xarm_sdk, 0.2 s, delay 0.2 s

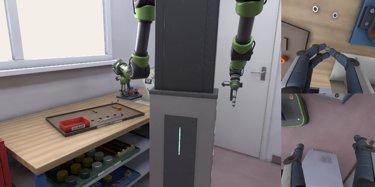R 599 -221 45, 0 0 -100, 100 0 0, 126, tips 0 -75 146, 12 74 147, -12 74 147. L 469 523 68, 1 0 -100, 97 -23 1, 0, tips 0 10 145, 12 -13 147, -12 -1 143. Base. Camera -929 -129 436, 91 35 -23, 35 -93 -1
right.set_servo_cartesian([599.4, -220.8, 45.1, -179.9, 0.0, 90.0])
right.set_gripper_position(850)
right.move_thumb(0.0, -74.9, 145.6)
right.move_index(11.5, 73.6, 146.7)
right.move_middle(-11.5, 73.6, 146.7)
left.set_servo_cartesian([469.0, 523.3, 67.5, 179.7, -0.2, 76.5])
left.set_gripper_position(0)
left.move_thumb(0.0, 9.7, 144.8)
left.move_index(11.5, -12.5, 147.3)
left.move_middle(-11.5, -1.4, 143.4)
base.move(0.0, 0.0, 0.0)

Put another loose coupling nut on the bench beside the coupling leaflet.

right.set_servo_cartesian([599.7, -220.5, 45.0, -179.8, 0.0, 90.0])
left.set_servo_cartesian([463.4, 522.4, 19.0, 179.9, -0.1, 76.5])
left.move_thumb(0.0, 1.9, 141.8)
left.move_index(11.5, 0.0, 142.3)
left.move_middle(-11.5, -1.0, 143.5)
base.move(0.2, 0.0, 0.0)
